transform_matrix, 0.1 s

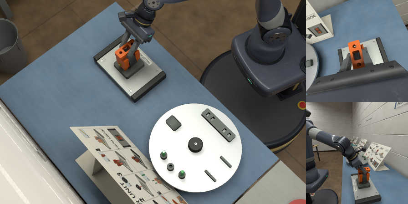R 606 -118 104, 57 16 -80, 26 -96 0, 33. Base. Camera 842 655 1482, -15 -37 -92, -90 44 -2
matrix: 0.776 0.263 0.573 0.606 0.211 -0.965 0.157 -0.118 0.594 -0.001 -0.804 0.104; gripper: 0.033
base: 0.000 0.000 0.000

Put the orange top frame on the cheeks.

matrix: 0.776 0.263 0.573 0.606 0.211 -0.965 0.157 -0.118 0.594 -0.001 -0.804 0.102; gripper: 0.000
